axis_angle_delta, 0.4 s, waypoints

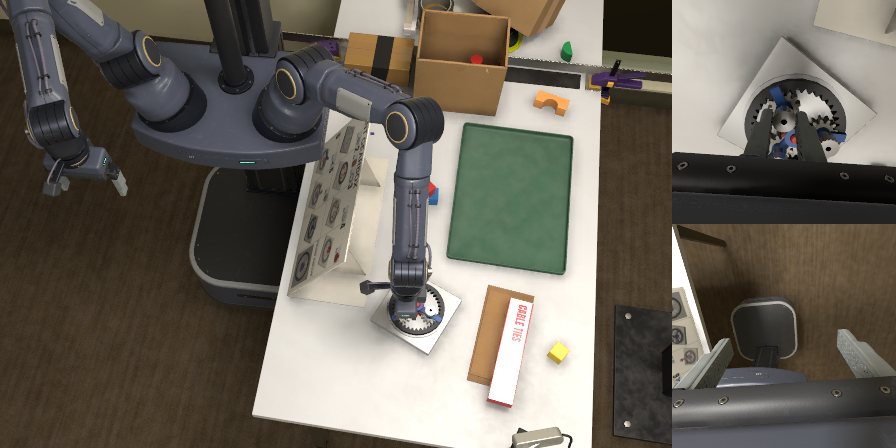R 409 -176 439, 0 0 -100, 0 -100 0, 110. L 459 464 71, 0 0 -100, -100 -9 0, 23. Base. Camera 1100 454 1792, -44 -9 -90, -13 99 -4

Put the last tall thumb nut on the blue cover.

right position: 0.0 -0.1 0.0; rotation: 0.46 -0.89 -0.01 0.1
left position: 0.0 0.0 0.0; rotation: 0.00 0.00 -1.00 48.9; gripper: 3.8
base: 0.0 0.0 0.0
